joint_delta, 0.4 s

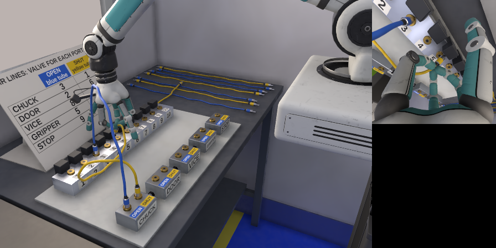R joints -6 58 77 2 52 97, 664 75 954, -12 1 -99, -3 -100 0, 3, tips 0 -9 133, 90 -29 145, 5 8 133, -7 7 133, -90 -29 145. Torso joints 840. Base. Camera 55 757 1442, 42 -77 -47, -88 -47 -1

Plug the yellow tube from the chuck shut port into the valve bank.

R500485516489433484497t500507495i500500500m497494496r505496495l501500500 B500500500
